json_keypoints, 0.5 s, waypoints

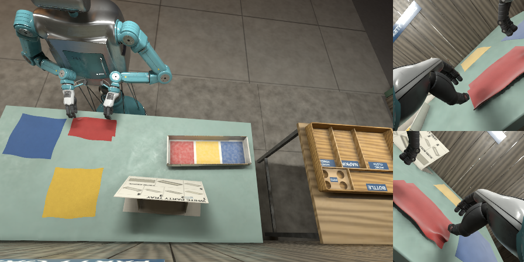R 336 -95 886, 46 5 -89, 88 10 46, 35, tips 15 22 124, 21 72 125, 4 72 125. L 333 104 890, 45 -5 -89, -89 9 -46, 36, tips 15 -21 125, 21 -72 125, 4 -72 125. Base. Camera 964 476 2076, -42 11 -90, 0 99 13
{"right": {"points": [280.4, -100.5, 992.2, 311.5, -97.4, 873.1, 360.1, -92.1, 898.7], "thumb": [14.9, 21.7, 124.1], "index": [21.1, 71.9, 125.2], "middle": [3.8, 72.1, 125.0]}, "left": {"points": [278.5, 109.9, 996.3, 308.3, 107.0, 876.8, 357.7, 101.9, 902.3], "thumb": [15.0, -21.2, 124.6], "index": [21.1, -72.0, 125.5], "middle": [4.0, -72.2, 125.4]}, "base": [0.0, 0.0, 0.000]}

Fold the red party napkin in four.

{"right": {"points": [280.4, -100.3, 1027.3, 311.7, -97.2, 908.3, 360.3, -92.0, 934.1], "thumb": [15.4, 20.9, 124.2], "index": [21.0, 71.1, 126.0], "middle": [3.8, 72.2, 125.0]}, "left": {"points": [278.7, 110.0, 1032.2, 308.4, 107.0, 912.7, 358.1, 101.9, 938.3], "thumb": [14.7, -21.3, 124.6], "index": [21.0, -72.2, 125.6], "middle": [4.1, -72.3, 125.4]}, "base": [0.1, 0.0, 0.000]}
